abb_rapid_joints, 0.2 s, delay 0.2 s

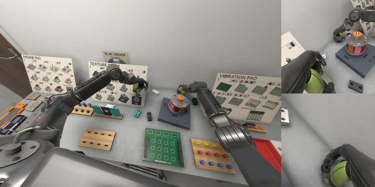R joints 51 16 -38 52 41 -55 -4, 669 -171 15, 0 0 -100, 94 35 0, 22, tips 15 28 124, 23 66 125, 7 64 125, -10 40 64, -22 39 58. L joints 48 44 -46 108 72 -66 29, 480 103 167, -20 -37 -91, -89 46 1, 30, tips 16 -16 108, 16 -78 108, 6 -43 74, -10 -40 66, -21 -39 60. Torso joints 442. Base. Camera 100 20 609, 64 16 -75, 25 -97 0
T_ROB_R: MoveAbsJ [51.4,16.3,-38.4,51.7,40.9,-54.6,-4.2], vmax, fine, tool0;
T_ROB_R: g_MoveTo 22.1;
T_ROB_R: Set_thumb [15.5,28.0,124.0];
T_ROB_R: Set_index [23.4,65.7,125.4];
T_ROB_R: Set_middle [6.5,64.4,124.7];
T_ROB_R: Set_ring [-9.9,40.3,64.1];
T_ROB_R: Set_little [-21.5,39.3,57.7];
T_ROB_L: MoveAbsJ [48.1,44.1,-45.5,107.6,71.7,-66.1,28.6], vmax, fine, tool0;
T_ROB_L: g_MoveTo 30.3;
T_ROB_L: Set_thumb [16.1,-15.6,107.5];
T_ROB_L: Set_index [15.9,-78.4,107.7];
T_ROB_L: Set_middle [6.3,-43.4,74.3];
T_ROB_L: Set_ring [-10.0,-40.1,65.8];
T_ROB_L: Set_little [-21.3,-39.0,59.6];
Set_torso [442.1];
Set_base [0.0,0.0,0.0];

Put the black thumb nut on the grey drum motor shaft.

T_ROB_R: MoveAbsJ [51.9,16.8,-38.2,53.4,40.9,-56.3,-3.5], vmax, fine, tool0;
T_ROB_R: g_MoveTo 6.4;
T_ROB_R: Set_thumb [16.5,44.4,118.9];
T_ROB_R: Set_index [22.3,56.8,122.3];
T_ROB_R: Set_middle [6.3,55.4,121.7];
T_ROB_R: Set_ring [-9.9,40.2,59.8];
T_ROB_R: Set_little [-20.6,39.8,55.0];
T_ROB_L: g_MoveTo 30.6;
T_ROB_L: Set_thumb [16.0,-15.5,107.5];
T_ROB_L: Set_index [16.4,-78.3,107.8];
T_ROB_L: Set_middle [6.3,-43.4,74.4];
T_ROB_L: Set_ring [-10.0,-40.3,65.0];
T_ROB_L: Set_little [-21.1,-39.0,59.7];
